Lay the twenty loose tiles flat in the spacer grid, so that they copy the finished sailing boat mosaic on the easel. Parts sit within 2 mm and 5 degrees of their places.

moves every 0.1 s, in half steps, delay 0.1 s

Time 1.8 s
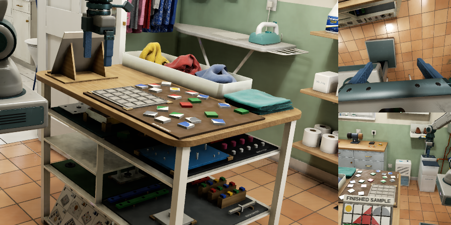C517 R457567572495600500561503421110e383462583

hold
B504500503
B516500511
B532501522
B546501533
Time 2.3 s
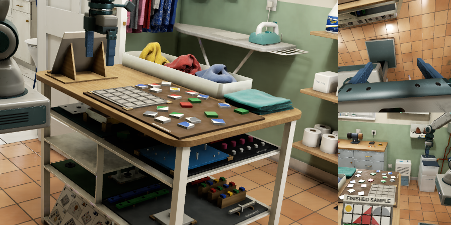C517 R462567578495600500563503423110e387462587

B556502539
B561502541
R501500503 B561502542
B556502538
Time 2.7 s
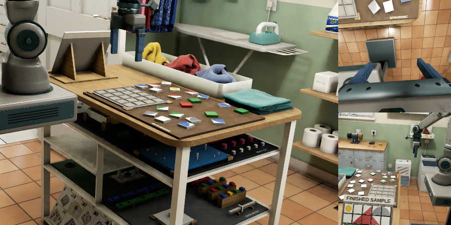C517 R480567604495600499571503430110e404462604

B546502532
B532501522
B516500509
R497498493
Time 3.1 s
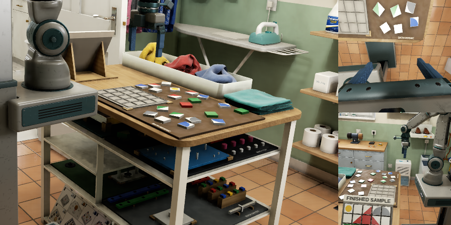C517 R489567621495600498576503435110e414462615

hold
hold
hold
hold
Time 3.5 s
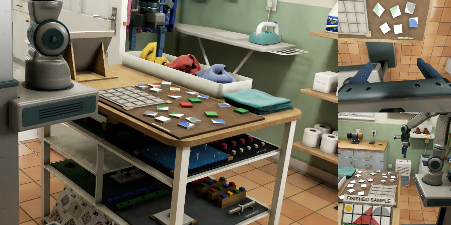C517 R489567620495600499576503435110e413462615

R500500500
hold
hold
R497500515500504500500
R495498533500508500500
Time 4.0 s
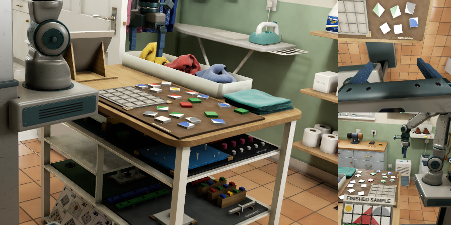C517 R489567620495600499576503435110e414462615

R489494563499516502500
R484492588499522502500
R479492606498528503500
R474492613498532503500
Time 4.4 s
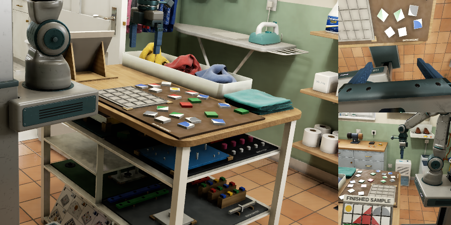C517 R486566634494600498567503426110e413462616

R470492615499532502500
R468492616499532502500
R463492615501532503500
R462492614499532504500
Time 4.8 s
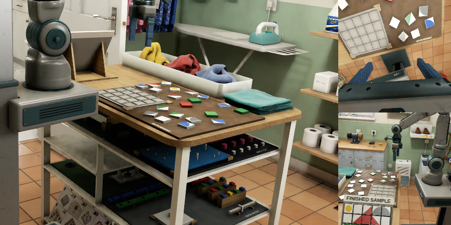C517 R480564657492600498549502413110e416462620

R457492611501532503500
R453492608501532503500
R452492607501532503500
R450494606499532504500
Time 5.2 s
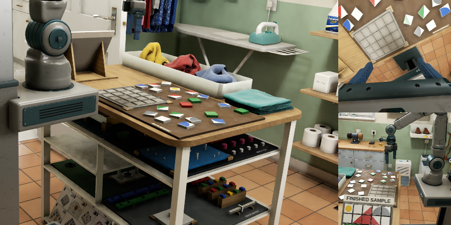C517 R471562680490599499528502404110e420463627

R444496607501532506500
R441496605502532504500
R438494603501532503500
R436494599501532503500
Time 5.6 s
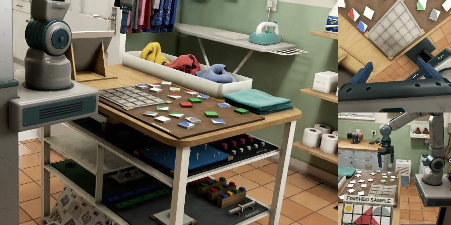C517 R460561702488599502506502400110e423464635

R434496598502532504500
R431498596502532504500
R426498595502532504500
R423498593502532504500
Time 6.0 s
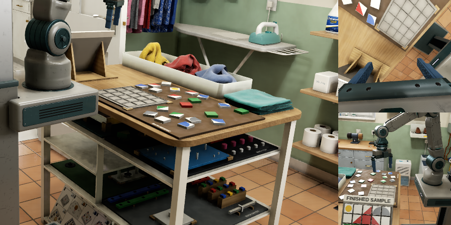C517 R446561722486599505483502402110e425467646

R421498589503532502500
R419498588503532502500
R417500587502532504500
R417500584502532504500
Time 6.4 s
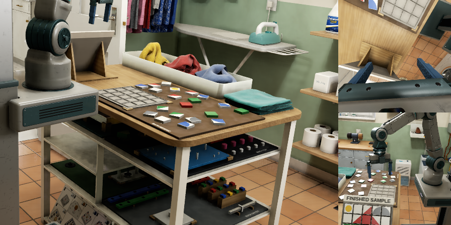C517 R430560740486599509461503408110e423471657

R417500577503530502500
R420498569503528502500
R439498551502520501500
R462498532502512501500
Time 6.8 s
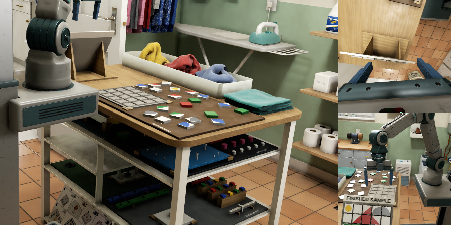C517 R413560756486598513443503418110e419475667

R484498513
R495498504502502501500
hold
hold
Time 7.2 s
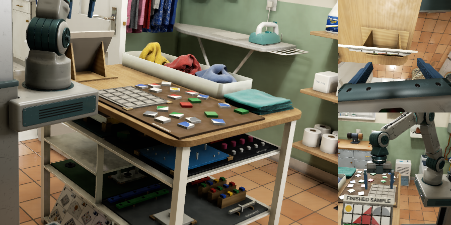C517 R410560758487598514440503420110e418476668

hold
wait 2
R503500499
hold
hold
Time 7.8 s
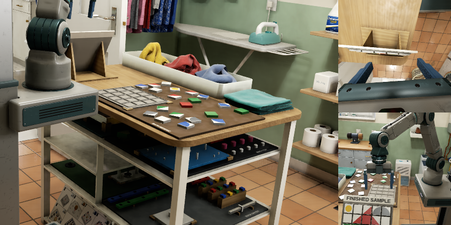C517 R410560758487598514440503420110e418476668

hold
R513500495500498500460
R531502487500496500460
R558506474498494499460
R582510464498490499487
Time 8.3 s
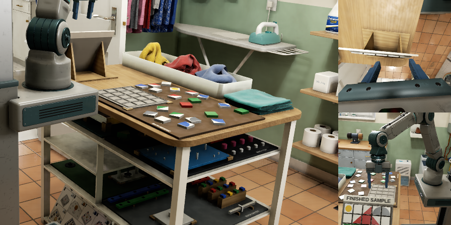C517 R416561756487598514442503419061e420475666

R600514456498488499500
R606516453499486497500
R606516453498486496500
R605518455498484496500
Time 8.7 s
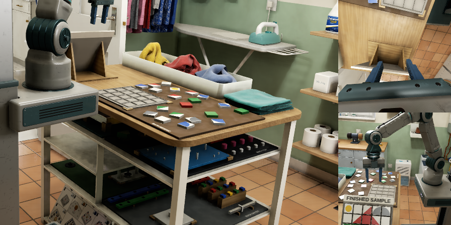C517 R434563748487598512449504414057e425474662

R606522453497484498500
R607524452499486497500
R607524452499486497500
R606522453498486496500
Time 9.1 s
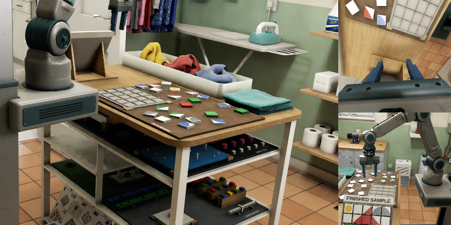C517 R455568738487599510458504409057e432474660

R608524455498486496500
R608524455499486497500
R608526455499486497500
R605528455499486497500
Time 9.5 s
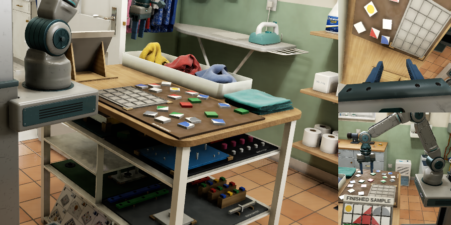C517 R477573729488599508468503405057e440475659

R603530454498486496500
R603530454498486496500e557524495
R605532452499486497500e559526494
R606532453499486497500e558530496
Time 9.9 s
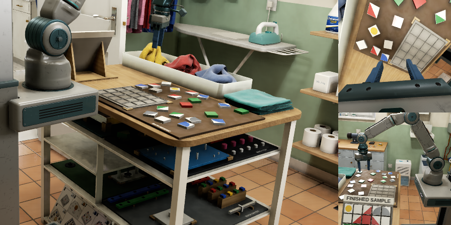C517 R498579720490599505478503403057e450480658

R605534455499486497500
R604536457499486497500
R602538456499486497500
R601540455501486496500
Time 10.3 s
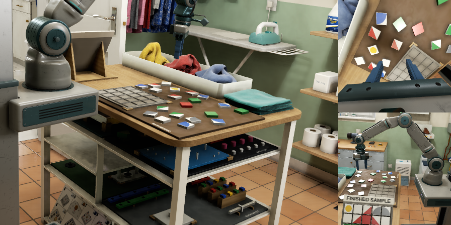C517 R520586710490599504488503401057e462487658

R600542456501486496500
R600546456501486496500
R600550456499486497500
R597554457499486497500
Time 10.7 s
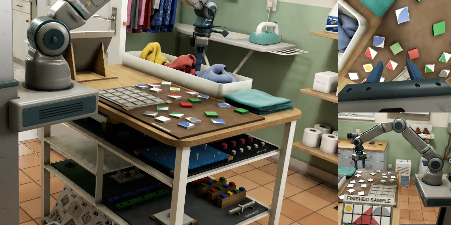C517 R543596700492600503499503400057e478500656

R593558459501486496500
R588564463501484496500
R577572468501486496500
R564576473501488496500
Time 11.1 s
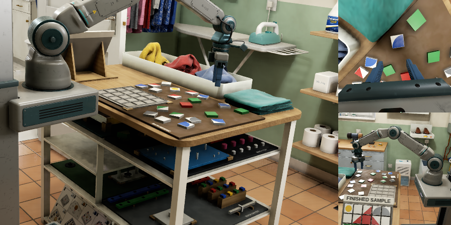C517 R561609692494600502510503401057e490516654

R539564485499492497500
R519544493499494497500
R504522501
hold
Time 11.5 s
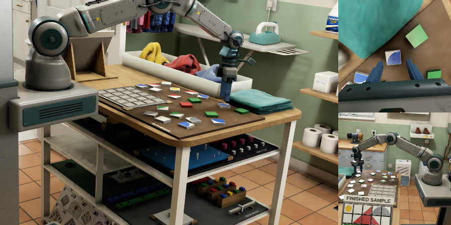C517 R566619690495600502514503401057e494524654

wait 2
R500500500
hold
R502510501
R505526503502500501500
